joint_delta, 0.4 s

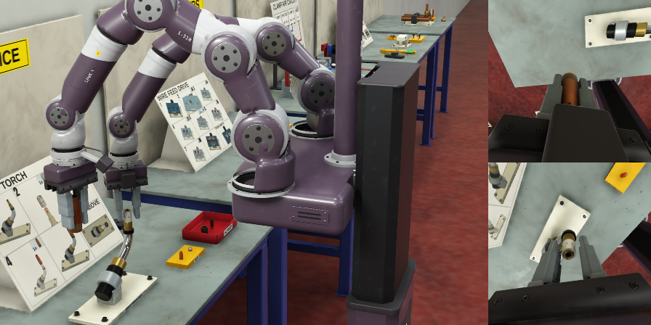R joints -29 43 25 77 0 35 -101, 455 33 991, 0 0 -100, -76 -65 0, 30. L joints 16 21 24 100 0 35 -33, 424 292 1082, 0 0 -100, -30 -95 0, 25. Torso joints 849. Base. Camera -404 1474 1668, 34 -88 -32, -93 -36 -1

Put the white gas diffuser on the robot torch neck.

R500490498505500507500500 L500499500500500500500475 B500500500
